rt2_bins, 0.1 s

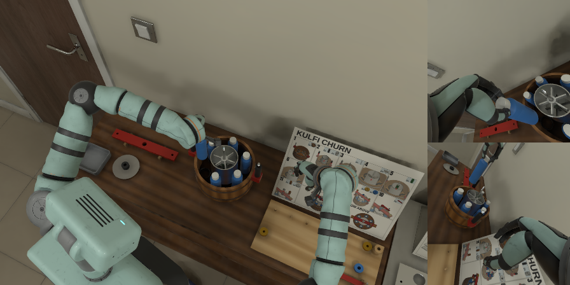R 586 -247 288, 0 1 -100, 48 88 1, 40, tips 12 13 105, 17 65 105, 3 65 105. L 513 93 316, 0 1 -100, -82 -57 0, 18, tips 12 -24 104, 18 -55 105, 4 -54 105. Base. Camera 64 -359 1352, 38 33 -86, 61 -79 -4

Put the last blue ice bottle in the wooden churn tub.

0 128 128 128 128 128 128 129 128 128 128 128 128 128 128 128 128 128 128 124 128 128 128 246 128 128 128 128 128 128 128 128 128 128 128 128
